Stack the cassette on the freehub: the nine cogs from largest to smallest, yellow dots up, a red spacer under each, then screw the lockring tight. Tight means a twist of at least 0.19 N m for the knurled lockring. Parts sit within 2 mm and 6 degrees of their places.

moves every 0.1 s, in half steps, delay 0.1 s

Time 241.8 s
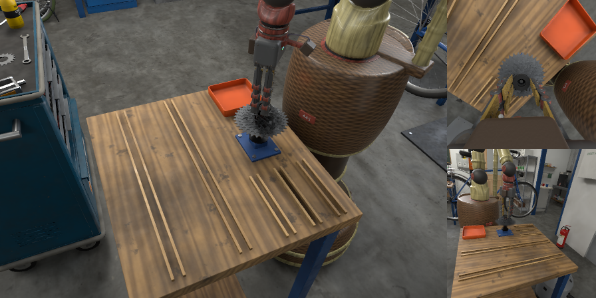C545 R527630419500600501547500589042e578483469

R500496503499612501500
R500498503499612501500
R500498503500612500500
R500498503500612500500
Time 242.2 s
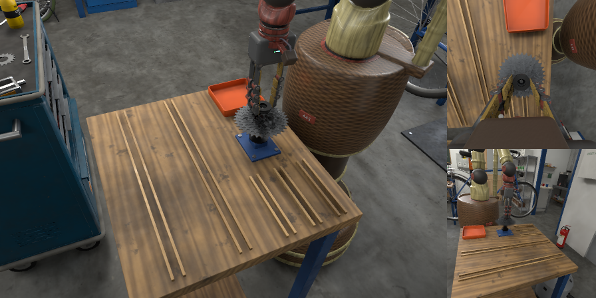C545 R527630420500600501596500529042e578483469

R500496503500608500500
R500498503500594500500
R500498503499574501515
R500498503499544501509
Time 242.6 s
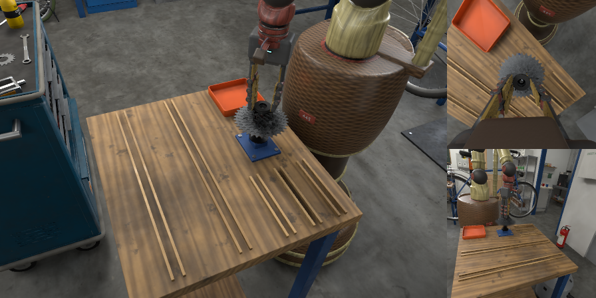C545 R527630420500600501592500460042e578483469

hold
hold
hold
hold
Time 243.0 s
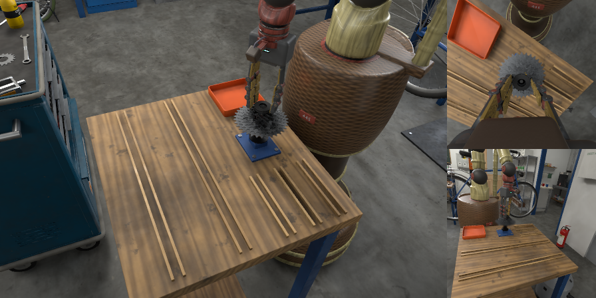C545 R527630420500600500586500448050e578483469

R500496503500492500500
R500496503500456500500
R500496503500416500500
R500498503500392500500
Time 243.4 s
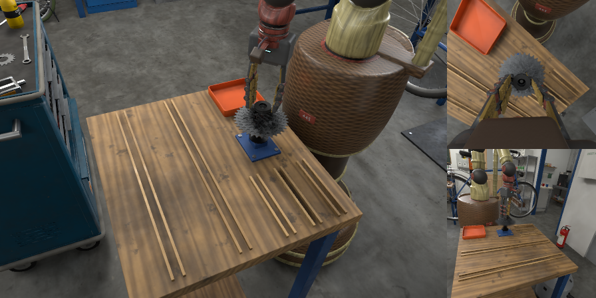C545 R527630420500600500594500466051e578483469

R500498503500388500500
R500498503500388500500
R500496503500388500500
R500496503500388500500
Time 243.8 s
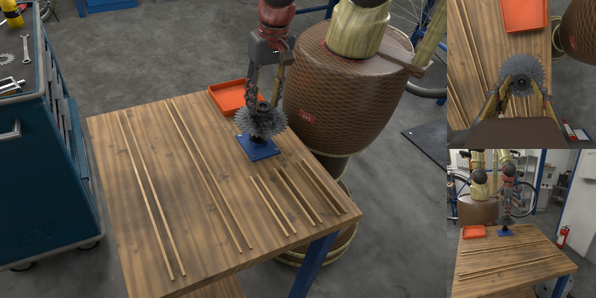C545 R527630420499600500590500543051e578483469

R500496503500388500500
R500498503500388500500
R500498503500388500500
R500498503500388500500
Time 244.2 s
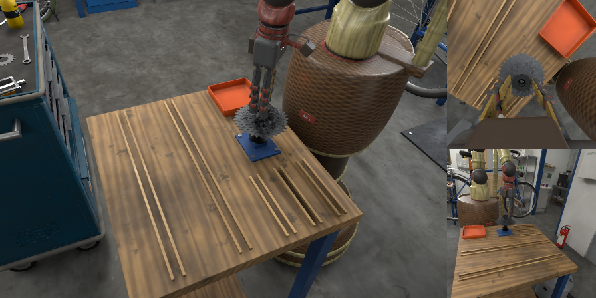C545 R527630419499600500533500595051e578483469

R500496503500388500500
R500496503500390500500
R500496503500390500500
R500498503500388500500
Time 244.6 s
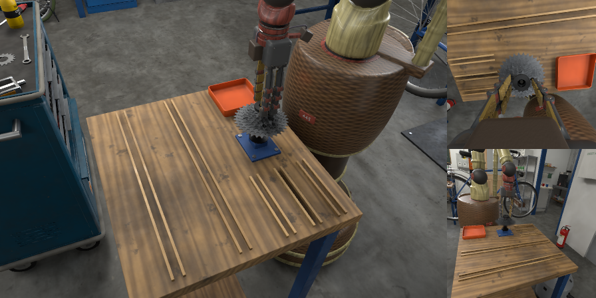C545 R527630419499600500456500590051e578483469

R501498501500388500500
R501498501500388500500
R500496503500388500500
R500496503500388500500
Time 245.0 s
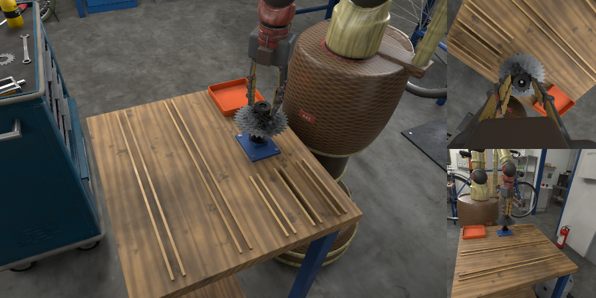C545 R528630419500600499405500532051e578483469

R500496503499388501500
R500498503499388501500
R500498503500388500500
R500498503500388500500
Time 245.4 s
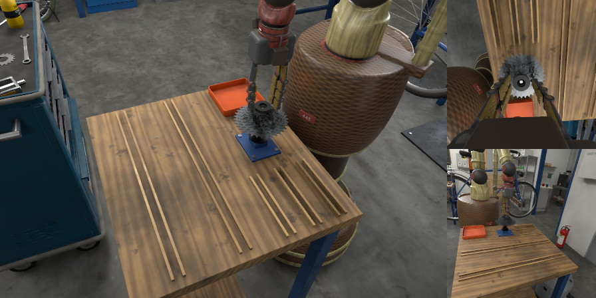C545 R528630420500600499411500455051e578483469

R500496503500388500500
R500496503500388500500
R500498503500388500500
R500498503500388500500
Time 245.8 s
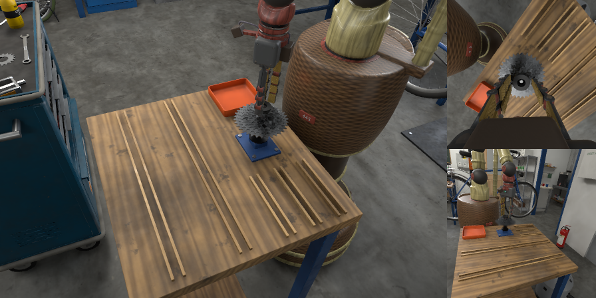C545 R528630420501600500470500405051e578483469

R500498503500392500500
R500496503499406501500
R500496503499426501500
R501496504500458500500
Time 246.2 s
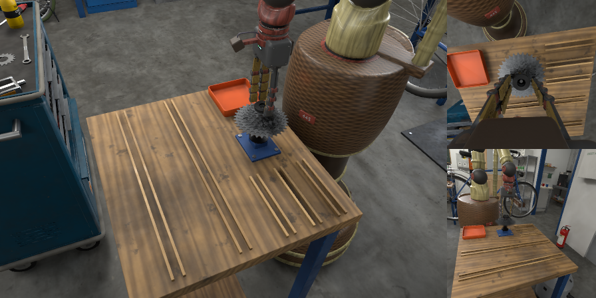C545 R527630420500600500539500408051e578483469

hold
R500498503500498500500
hold
hold
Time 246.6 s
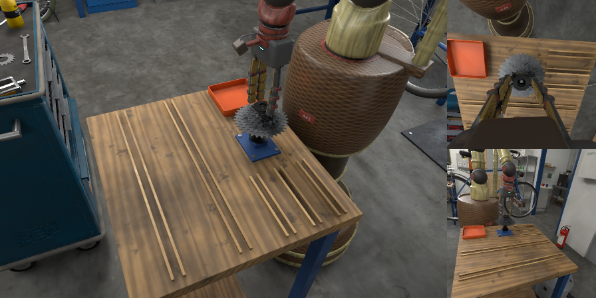C545 R527630420500600500550500414051e578483469

R501498501
R500500503500500500488
hold
R500498503
hold
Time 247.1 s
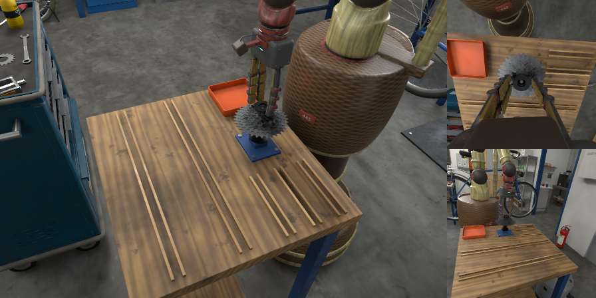C545 R527630420500600501550500414050e578483469

hold
hold
R500498503500508500500
R500498503500544500497
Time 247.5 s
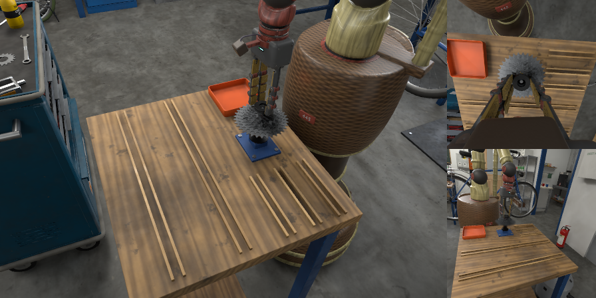C545 R527630420500600501550500413042e578483469

R500496503500584500497
R500496503499608499497
R500496503500612500497
R501498501500612500500
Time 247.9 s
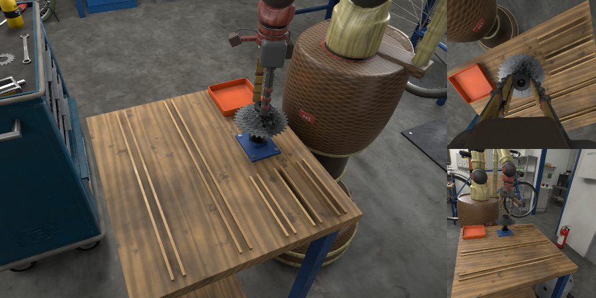C545 R527630420501600500494500400042e578483469

R501498501500612500500
R501498501500612500500
R501498501500612500500
R501498501499612501500
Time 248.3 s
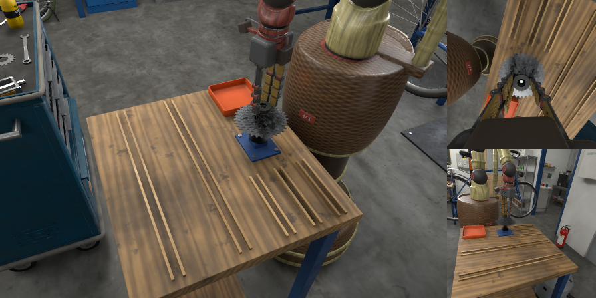C545 R528630420500600500425500434042e578483469

R501498501497612500500
R500498500497612500500
R500498500499612499500
R500498500500612500500
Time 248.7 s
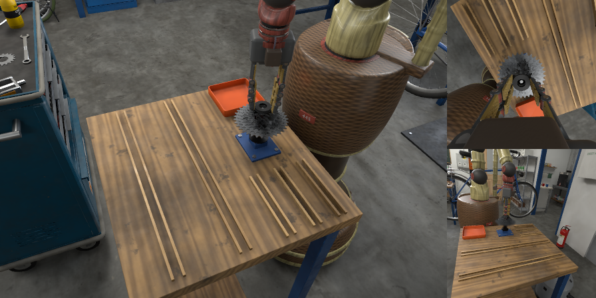C545 R528630420500600499400500507042e578483469

R500498500500612500500
R500498500499612501500
R500498500499612501500
R500498500499612501500
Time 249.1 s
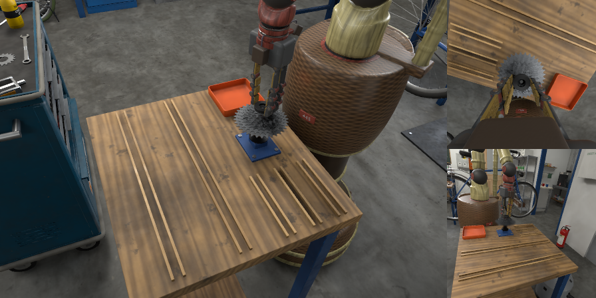C545 R528630419499600500435499576042e578483469

R499498501497612500500
R499498501497612500500
R499498501499612501500
R499498501499612501500
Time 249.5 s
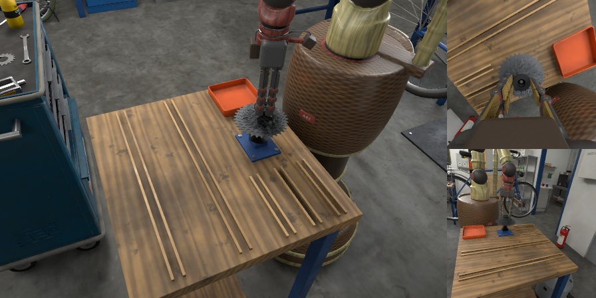C545 R527630419499600500508500600042e578483469

R500498503499612501500
R499498501497614500500
R500498503499614501500
R500498503499612501500
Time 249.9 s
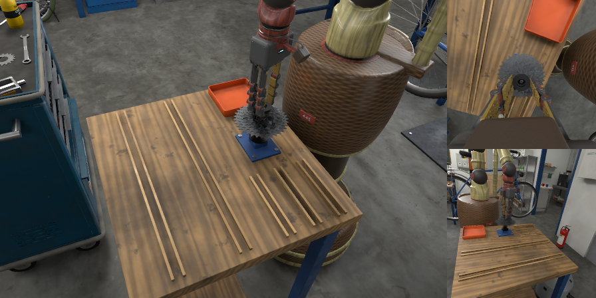C545 R527630420500600501577500564042e578483469

R500498503499612501500
R500498503499612501500
R500498503499610501500
R499498501500594500500
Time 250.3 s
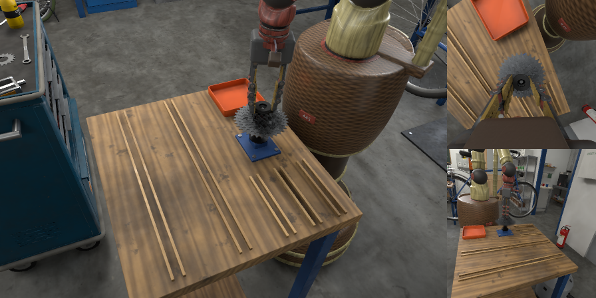C545 R527631420499600501600501491042e578483469

R499498501500574497514
R499498501500544500509
hold
R500498503499504501500
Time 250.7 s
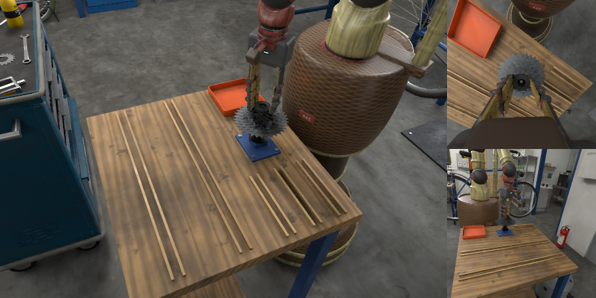C545 R527631420501600501586500449042e578483469

hold
hold
R501496504500492500500
R501496504500454500500
